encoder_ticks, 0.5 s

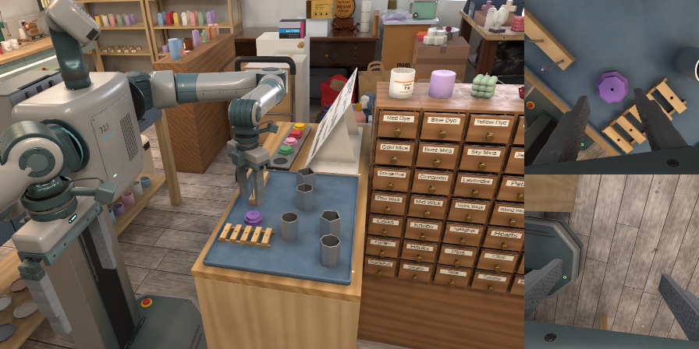R joints 99 94 -66 135 -66 113 -134, 306 -472 238, 0 0 -100, 0 -100 0, 128. L joints 87 24 -84 122 90 -96 149, 466 49 91, 0 1 -100, 78 -62 0, 59. Torso joints 686. Camera 703 -872 715, -18 85 -50, 98 18 -6
3177,3114,1293,3584,1298,3334,525,128,3032,2325,1090,3434,3067,960,3742,59,686

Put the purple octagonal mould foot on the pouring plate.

3177,3114,1293,3584,1298,3334,525,128,2984,2330,1057,3434,3000,987,3736,59,686
